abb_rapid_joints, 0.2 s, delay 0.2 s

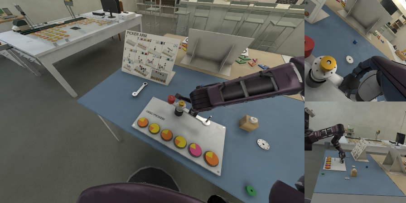R joints 122 31 -135 132 61 -76 134, 439 -136 101, 0 0 -100, 87 -50 0, 22, tips 13 22 104, 20 56 105, 6 56 105, -8 36 47, -18 35 43. Torso joints 637. Base. Camera 126 12 512, 62 12 -78, 19 -98 0
MoveAbsJ [121.7,31.4,-134.8,132.1,61.2,-75.5,133.6], vmax, fine, tool0;
g_MoveTo 22.1;
Set_thumb [12.5,21.5,104.1];
Set_index [20.1,56.1,105.0];
Set_middle [5.6,56.4,104.7];
Set_ring [-8.3,35.8,46.8];
Set_little [-18.2,35.3,42.8];
Set_torso [636.5];
Set_base [0.0,0.0,0.0];

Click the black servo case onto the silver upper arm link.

MoveAbsJ [120.8,31.3,-135.1,132.1,60.2,-75.6,134.2], vmax, fine, tool0;
g_MoveTo 7.5;
Set_thumb [15.1,49.5,93.1];
Set_index [17.6,41.5,100.0];
Set_middle [4.7,42.4,98.8];
Set_ring [-8.4,36.0,46.5];
Set_little [-18.0,35.3,42.8];
